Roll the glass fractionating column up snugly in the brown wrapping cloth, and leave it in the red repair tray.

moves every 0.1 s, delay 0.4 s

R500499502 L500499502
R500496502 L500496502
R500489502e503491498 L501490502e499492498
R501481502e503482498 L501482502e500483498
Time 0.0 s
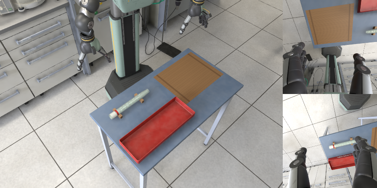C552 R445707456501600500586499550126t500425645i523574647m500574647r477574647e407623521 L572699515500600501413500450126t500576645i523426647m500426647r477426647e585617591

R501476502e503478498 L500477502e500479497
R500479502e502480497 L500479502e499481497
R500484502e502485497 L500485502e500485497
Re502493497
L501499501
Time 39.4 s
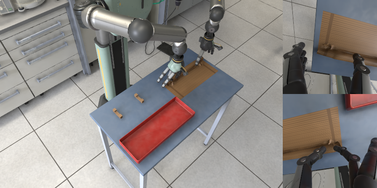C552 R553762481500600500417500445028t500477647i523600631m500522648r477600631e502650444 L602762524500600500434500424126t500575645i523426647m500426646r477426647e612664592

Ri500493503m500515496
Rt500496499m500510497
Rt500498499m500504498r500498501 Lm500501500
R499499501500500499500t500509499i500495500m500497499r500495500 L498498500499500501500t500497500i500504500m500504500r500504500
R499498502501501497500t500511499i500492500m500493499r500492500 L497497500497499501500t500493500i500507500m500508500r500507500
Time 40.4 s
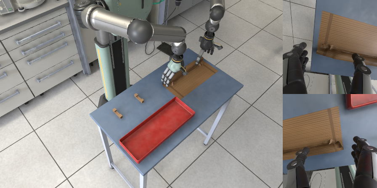C552 R553761481504600502416505446112t500436645i523567647m500566647r477566647e500650442 L601762524498600496436496423117t500569646i523434647m500434647r477434647e611664595

R500495504504506489500t500505500i500489500m500488500r500489500 L494494499489494506500t500494499i500511500m500512500r500511500
R500495505505506489500t500506500i500489500m500488500r500489500 L494495500489494506500t500493499i500511500m500511500r500511500
R500494505505506489500t500507499i500489500m500488500r500488500 L494494499489494506500t500492500i500511500m500512500r500511500
R500494505504506489500t500508499i500488500m500488500r500488500 L494494499490494505500t500491500i500511500m500512500r500511500
R500495505504506489500t500509500i500488500m500488500r500488500e488507490 L494494499490494505500t500490500i500511500m500512500r500511500
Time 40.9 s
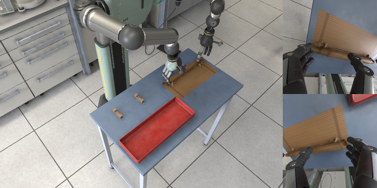C552 R554759484524597507413525457089t500444646i523551647m500550647r477550647e491651433 L599759523490597477446475419090t500558645i523450647m500450647r477450647e606667610

R500495504504506489500t500510500i500488500m500488500r500488500e486508489 L494495500489494506500t500490500i500512500m500512500r500512500
R501496504505507489500t500510500i500488500m500488500r500488500e487511490 L493496500489494506500t500490500i500512500m500512500r500512500
R501497506505506489500t500510500i500488500m500488500r500488500 L492497499490494505500t500490500i500512500m500512500r500512500
R502499507504506489500t500510500i500488500m500488500r500488500 L493498497490494505500t500490500i500512500m500512500r500512500
R503500506504506489500t500511500i500488500m500489500r500488500 L492500497490494505500t500489500i500512500m500511500r500512500
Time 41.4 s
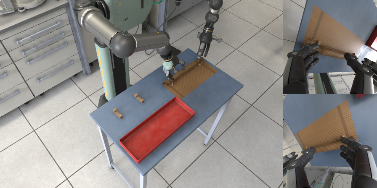C552 R555756486544589511416545470061t500454645i523534647m500532647r477533647e483655427 L596756522483589457460454421061t500547645i523466647m500468647r477466647e599670624

R503502506504506490500t500512500i500494500m500495500r500495500 L491501497490494505500t500488500i500506500m500506500r500506500
R503502507504505490500t500512500i500494500m500495500r500495500 L492501496490494505500t500487500i500506500m500505500r500506500
R503502508504505489500t500513500 L492502496490494505500t500487500
R503502507504506489500t500513500m500498500 L491502496490495505500t500487500
R503502506504506490500t500504499i500497499m500497499r500497499 L490502497490495505500t500496499i500503499m500502499r500503499
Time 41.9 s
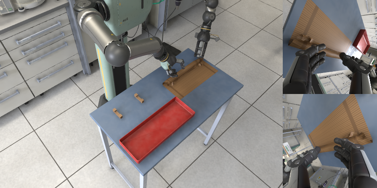C552 R558756490562578511424563483031t500468645i523517647m500516647r477517647e478664423 L592756520481578440473437427031t500533645i523482647m500484647r477482647e592672633

R503502507503506490500t500510496i500494498m500494498r500494498 L491502497491494505500t500491496i500506498m500505498r500506498
R504502508504506489500t500503500i500500499m500501500r500499500 L492502496491494505500t500497500i500500499m500499500r500500499
R504502508504505489500t500504499i500499500m500499500r500499500 L492502496490494505500t500496499i500501500m500501500r500501500
R504502507504505489500t500507498i500498499m500498499r500498499e497530505 L491502496490494505500t500493498i500502499m500502499r500502499e504497496
R503502506504506490500t500500501i500502501m500502501r500502501e495537507 L491502497491495504500t500500501i500498501m500499501r500498501e506497492
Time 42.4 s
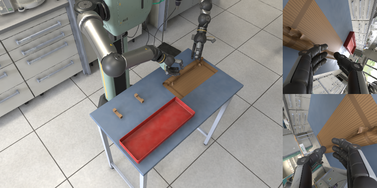C552 R561757493576564509436577496013t500482644i523512646m500512646r477513646e474678421 L588757518481564425488423438014t500519645i523487646m500487646r477487646e588673637

R503503506503505491500e493541509 L492503497492495504500t500501501e506500492
R502504504502504493500m500503501r500503501e493536510 L494504498493496503500m500497501e507503492
R501505503501502495500e494526508 L496505499496498502500i500499500r500499500
R500507501501501497500e494519506 L498507499498499501500
R499508500e493515504 L498509499
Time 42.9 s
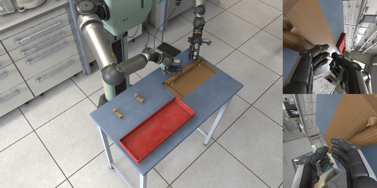C552 R564758497587549505451587507009t500486644i523512646m500513647r477512647e471696424 L584758516484549414501413451009t500515644i523487646m500487647r477487646e590673636

R499508500e493513504 L498508499
R499509500e493513504 L499508500
R499508500e495510503 L499508500
R499505499 L499505499
R499503500 L499502499
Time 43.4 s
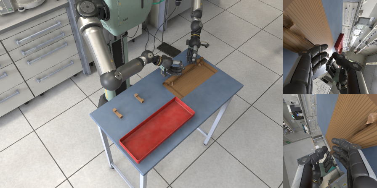C552 R565762497589545503455589510011t500485645i523514647m500514647r477514647e468706427 L584762515485544412504411454012t500516645i523486646m500486647r477486646e593674632

hold
Ri500503500 Li500498501
Ri500504501 Li500497501
Ri500505501m500502500
R501501497i500506501 L502500498i500496501
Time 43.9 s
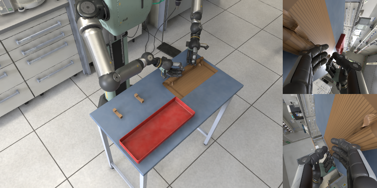C552 R565765497589545503455589510010t500485645i523511646m500513646r477514647e466709428 L584765515485545412504411454012t500516645i523488646m500486647r477486646e594675630

R504502493m500503501 L505500494
R509503488i500506501 L509501489i500496501
R513504484m500503501 L513502484i500496501
R515504481i500506502 L515502481
R515505480m500503501 L516502481i500496501
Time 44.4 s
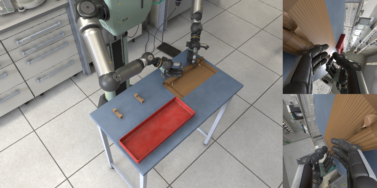C552 R566764496589545503455589510010t500485645i523512646m500513646r477514647e466708427 L585765514485545412504411454011t500516645i523487646m500487646r477486646e595676629

R515504481i500504501m500504501 L516502482
R515505481i500499500e503495499 L515503482i500499500m500497500
R514503482i500497499r500502501e504494499 L514501483i500502499e507508487
R512500485m500504500r500504501e503495499 L512499486r500498500
R506496492m500502500e501496499 L506494493m500497501r500498501
